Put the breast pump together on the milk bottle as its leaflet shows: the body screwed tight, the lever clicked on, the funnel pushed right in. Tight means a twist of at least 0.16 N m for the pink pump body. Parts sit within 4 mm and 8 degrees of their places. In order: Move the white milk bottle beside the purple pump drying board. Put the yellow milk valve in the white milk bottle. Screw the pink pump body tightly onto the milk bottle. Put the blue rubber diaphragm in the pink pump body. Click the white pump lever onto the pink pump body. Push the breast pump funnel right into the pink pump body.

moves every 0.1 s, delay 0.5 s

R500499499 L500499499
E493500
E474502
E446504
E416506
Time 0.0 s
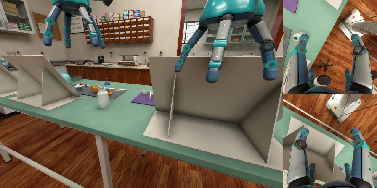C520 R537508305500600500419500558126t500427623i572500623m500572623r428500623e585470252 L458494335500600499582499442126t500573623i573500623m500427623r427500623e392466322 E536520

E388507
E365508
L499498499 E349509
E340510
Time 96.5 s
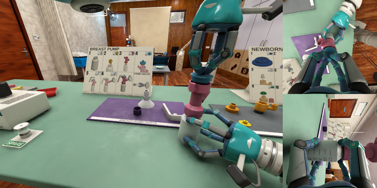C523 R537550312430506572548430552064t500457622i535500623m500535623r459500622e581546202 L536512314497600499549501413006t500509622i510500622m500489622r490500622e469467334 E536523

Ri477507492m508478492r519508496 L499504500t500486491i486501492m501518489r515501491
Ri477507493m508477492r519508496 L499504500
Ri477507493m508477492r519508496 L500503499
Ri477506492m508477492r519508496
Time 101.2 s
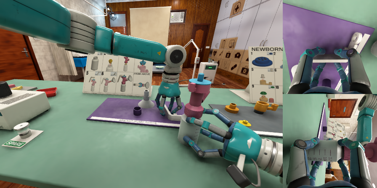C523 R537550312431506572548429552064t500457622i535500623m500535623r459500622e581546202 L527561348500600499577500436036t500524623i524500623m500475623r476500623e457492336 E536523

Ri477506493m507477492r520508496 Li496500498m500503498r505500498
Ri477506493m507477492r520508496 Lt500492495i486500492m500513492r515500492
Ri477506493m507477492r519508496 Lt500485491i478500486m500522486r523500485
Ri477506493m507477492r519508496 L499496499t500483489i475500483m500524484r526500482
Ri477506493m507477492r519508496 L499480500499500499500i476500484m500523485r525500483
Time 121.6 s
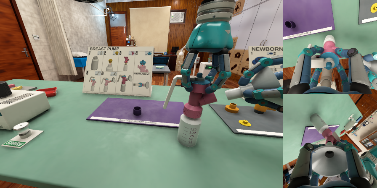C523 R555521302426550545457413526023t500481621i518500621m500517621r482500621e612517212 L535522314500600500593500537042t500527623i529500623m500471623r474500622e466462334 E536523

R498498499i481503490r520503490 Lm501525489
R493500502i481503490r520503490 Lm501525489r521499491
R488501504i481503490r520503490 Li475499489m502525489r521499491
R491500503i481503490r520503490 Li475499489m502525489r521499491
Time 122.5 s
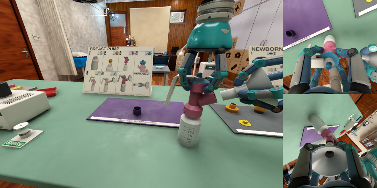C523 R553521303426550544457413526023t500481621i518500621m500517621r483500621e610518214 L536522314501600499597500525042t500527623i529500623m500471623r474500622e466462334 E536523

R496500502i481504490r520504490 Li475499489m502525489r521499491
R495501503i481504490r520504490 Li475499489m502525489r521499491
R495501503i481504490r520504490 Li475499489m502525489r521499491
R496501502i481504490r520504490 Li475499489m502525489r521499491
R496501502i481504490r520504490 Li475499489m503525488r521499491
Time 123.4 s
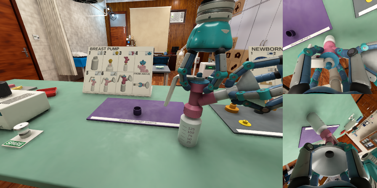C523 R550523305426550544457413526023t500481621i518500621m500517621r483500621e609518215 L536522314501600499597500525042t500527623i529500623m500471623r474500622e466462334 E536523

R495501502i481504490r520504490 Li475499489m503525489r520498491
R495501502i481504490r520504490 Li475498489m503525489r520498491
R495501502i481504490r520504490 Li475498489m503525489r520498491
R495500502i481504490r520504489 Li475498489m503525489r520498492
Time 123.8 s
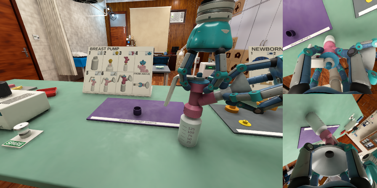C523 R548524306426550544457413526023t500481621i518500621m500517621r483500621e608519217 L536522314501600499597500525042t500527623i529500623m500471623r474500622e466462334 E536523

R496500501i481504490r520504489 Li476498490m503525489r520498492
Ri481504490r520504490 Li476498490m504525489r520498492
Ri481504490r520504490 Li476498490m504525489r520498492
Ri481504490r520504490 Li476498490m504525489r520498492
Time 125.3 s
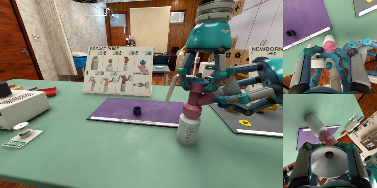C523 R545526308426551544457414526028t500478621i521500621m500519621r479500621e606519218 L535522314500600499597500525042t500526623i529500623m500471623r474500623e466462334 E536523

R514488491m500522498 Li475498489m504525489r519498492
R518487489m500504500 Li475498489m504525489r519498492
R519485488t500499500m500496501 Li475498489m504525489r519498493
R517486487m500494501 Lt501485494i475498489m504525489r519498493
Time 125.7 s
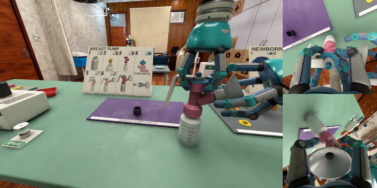C523 R546526307426551544457414527071t500452623i547500623m500536623r452500623e606519218 L535522314500600499597500525042t500526623i529500623m500471623r474500622e466462334 E536523

R510491492 Li475498489m505525489r519498493
R503496497 Li474498488m505525489r519498492
Li474498488m505525489r519498492
Li475498489m505525489r519498492
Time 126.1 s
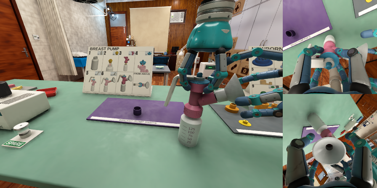C523 R553521303426551544457414526106t500443623i557500623m500562623r443500623e610517215 L536522314501600499597500525042t500526623i529500623m500471623r474500623e466462334 E536523

R501497498 Lt500488496i481498493m503519493r515498495
R507491495 Lt500496499i493499498m501507498r505499499
R515484491 L500498499t500501500i501500500m500499500r499500500
R517481490 Lt500502500i502500500m500498500r498500500
R515483491 Lt500503500i503500500m500497500r497500500
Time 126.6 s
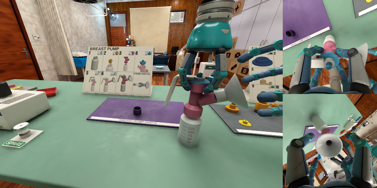C523 R557518301426551544457414526102t500443623i557500623m500558623r443500623e613516212 L536522314501600499597499525042t500526623i529500623m500471623r473500623e466462334 E536523

R508490494 Lt500504500i503500500m500496500r496500500
R503495497 L499495499t500512500i511500500m500489500r488500500
L499482499t500517500i516500500m500485500r483500500
L498467501i513500500
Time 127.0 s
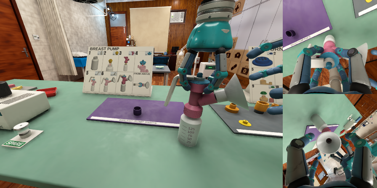C523 R560515299426551544457414526102t500443623i557500623m500558623r443500623e615514210 L536522314501600499597499525044t500528623i530500623m500470623r472500623e466462334 E536523

L491460506
L482460511
L476466514
L476473515r499500500
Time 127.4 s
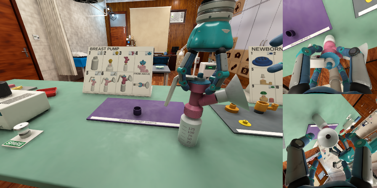C523 R565511297426551544457414526102t500443623i557500623m500558623r443500623e617512208 L536521314501600499597500525055t500534623i535500623m500465624r467500623e466462334 E536523

L484484509
hold
hold
hold
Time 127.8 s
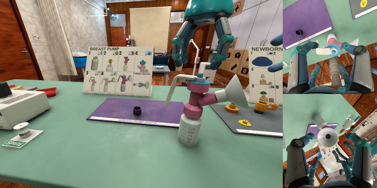C523 R565510297426551544457414526102t500443623i557500623m500558623r443500623e617512208 L532506317501600499597499525080t500547623i547500623m500453624r454500623e461454334 E536523

hold
hold
hold
hold
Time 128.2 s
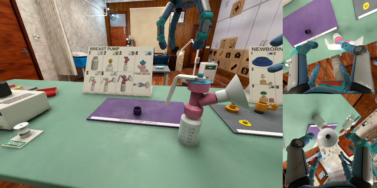C523 R565511297426551544457414526102t500443623i557500623m500558623r443500623e617512208 L525499321501600499597499525081t500547623i547500623m500453623r453500623e454451335 E536523

hold
hold
hold
hold
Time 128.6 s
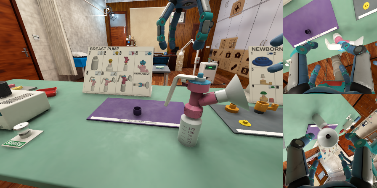C523 R565511297426551544457414526102t500443623i557500623m500558623r443500623e617512208 L525499321501600499597500525081t500547623i547500623m500453623r453500623e455451335 E536523

hold
hold
hold
hold
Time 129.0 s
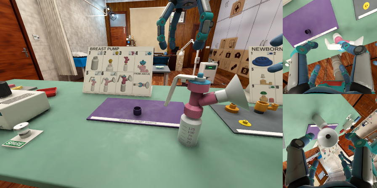C523 R565511297426551544457414526102t500443623i557500623m500558623r443500623e617512208 L525499321501600499597500525081t500547623i547500623m500453623r453500623e455451335 E536523

done
